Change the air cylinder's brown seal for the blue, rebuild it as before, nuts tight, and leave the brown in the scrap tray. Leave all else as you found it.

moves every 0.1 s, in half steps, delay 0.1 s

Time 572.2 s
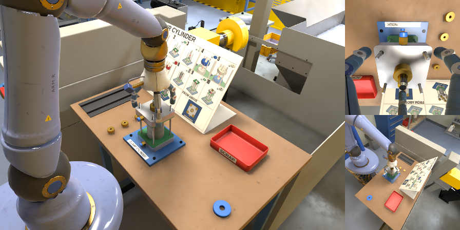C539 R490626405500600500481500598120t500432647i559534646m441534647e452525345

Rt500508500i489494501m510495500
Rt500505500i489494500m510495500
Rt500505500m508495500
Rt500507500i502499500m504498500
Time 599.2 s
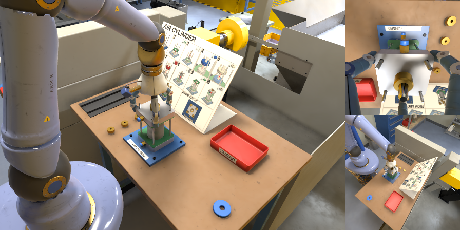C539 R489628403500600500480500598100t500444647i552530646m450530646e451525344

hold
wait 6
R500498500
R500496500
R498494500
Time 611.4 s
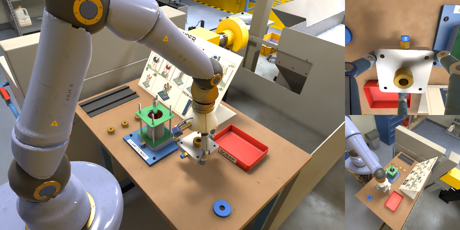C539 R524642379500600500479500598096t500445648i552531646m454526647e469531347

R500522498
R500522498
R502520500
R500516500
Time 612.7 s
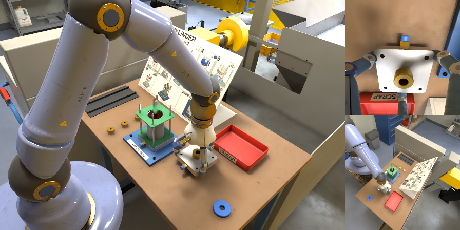C539 R524653379500600500479500598096t500445648i552531646m454526647e474534350

R500504500
R498504500
R498504500
R498504500
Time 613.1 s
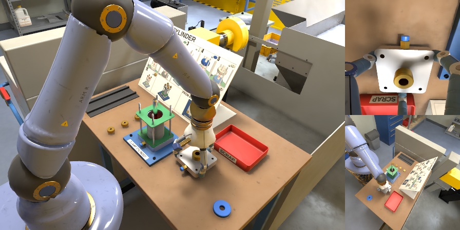C539 R524655379500600500479500598096t500445648i552531646m454526647e475534351

R498504500
R498502500
R498502500
R498504500
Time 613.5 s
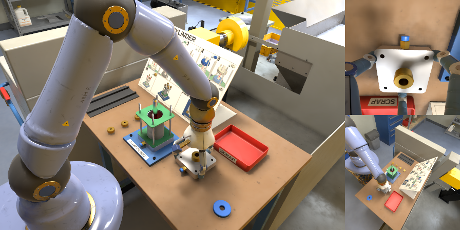C539 R523657379500600500479500598096t500445648i552531646m454526647e475535352

R500504500
R500496500
hold
hold
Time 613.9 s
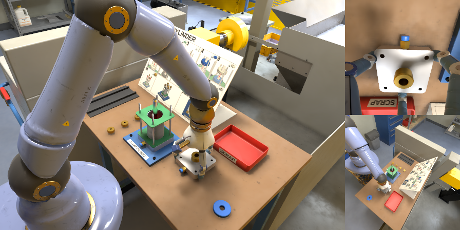C539 R523657379500600499479501598096t500445648i552531646m454526647e475535352

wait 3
R500498498
hold
R500498498
hold
hold
R500502500t500500499i498499500m499501500
Rt500499500i500500501m500500501
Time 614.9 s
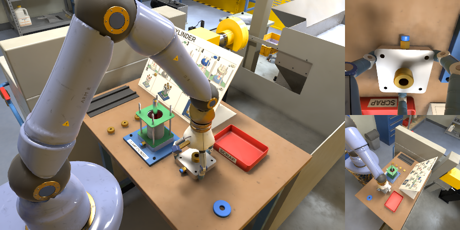C539 R524657379500600499479501598097t500444648i553531646m454526647e476535352

Ri501500500m499500500
Rt500499501i501500500m499500500
Rt500499500i501500500m499501500
Rt500498500i502501500m498501500
Rt500491499i507504500m490506500
Rt500488499i510505500m487508499
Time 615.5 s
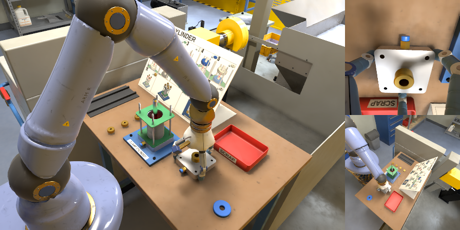C539 R524657379500600500479500598108t500439648i557534647m450529647e476535352

Ri507503500
Ri502500500
Ri498499500
Ri498499500
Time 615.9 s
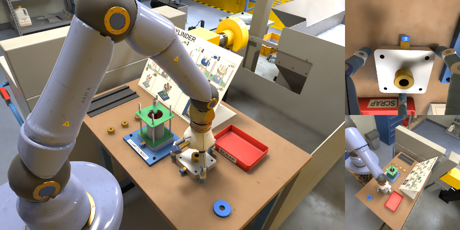C539 R524657379500600500479500598126t500430647i563536647m439535646e476535352

hold
hold
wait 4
R500488500
R500478500
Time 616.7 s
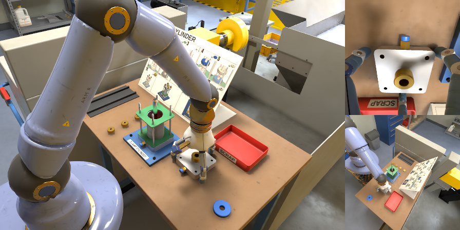C539 R524656379500600500480500598126t500429647i562536647m439535646e475535351

R498470500
R500466502
R500462502
R502456500
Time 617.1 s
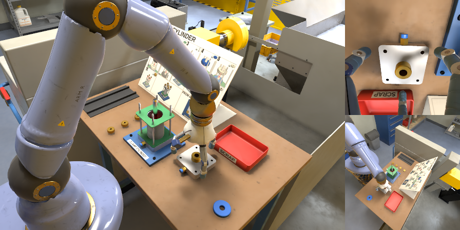C539 R523649379500600500480500598126t500429647i562536647m439535646e471532349

R502452500
R502450498
R500448498
R500446498
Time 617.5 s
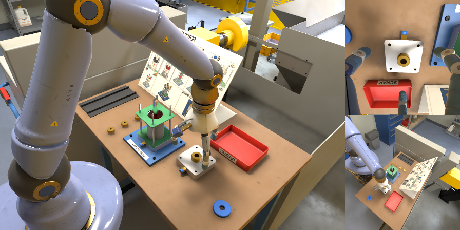C539 R524638379500600500480500598126t500429647i562536647m439535646e466529345

R500444500
R500442500
R502436500
R502430502
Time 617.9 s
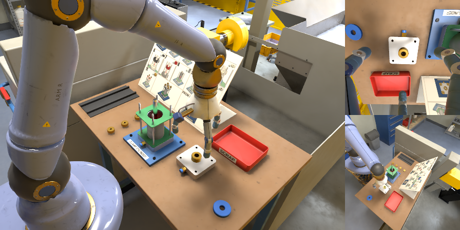C539 R524625379500600500479500598126t500429647i562536647m439535646e461527342

R498428504
R491432507500502500500
R474450519
R456472534
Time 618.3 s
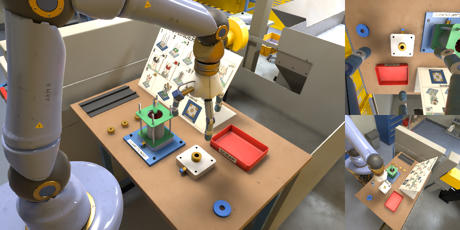C539 R521611381501600500480500598126t500429647i562536647m439535646e455525339

R446488538
R440496538
R440498538
R442500538
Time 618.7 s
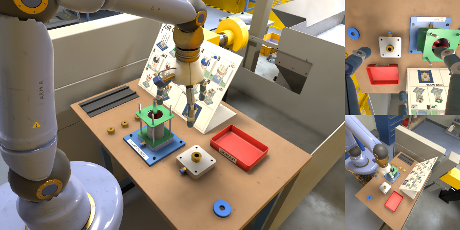C539 R508609390501600500480500598126t500429647i562536647m439535646e450524338

R444500538
R444500536
R446500534
R450502533
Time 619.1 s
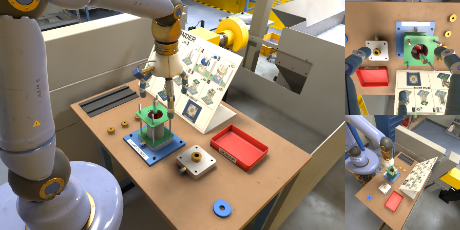C539 R496609398501600500480501598126t500429647i562536647m439535646e447523338

R459516530
R467530525
R480542514
R489548505
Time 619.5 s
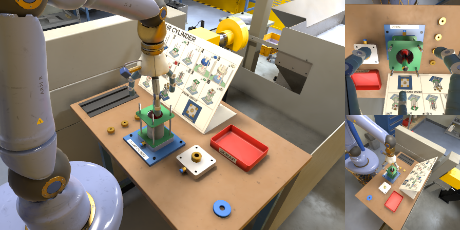C539 R489615403500600499480501598126t500429647i562536647m439535646e447523340

R496546500
R500540500
R500536498
R500536498
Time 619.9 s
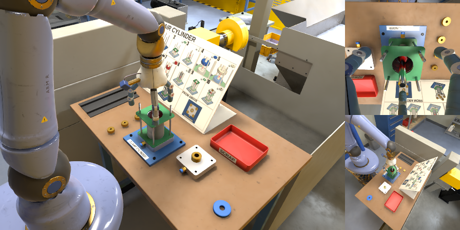C539 R488625403500600499480501598126t500429647i562536647m439535646e450524343

R500530498502502500500
R500522500
R500510500500500500500
hold
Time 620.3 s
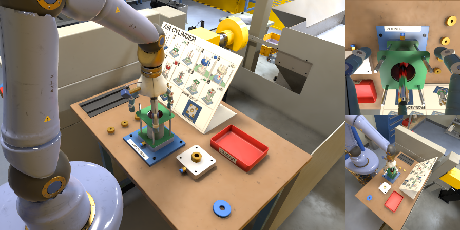C539 R488630403500600500481500598126t500429647i562536647m439535646e451525344

R500500500
hold
Rt500503501i497498501m504497501
Ri496498501
Rm504497501
Rt500501500m504498501
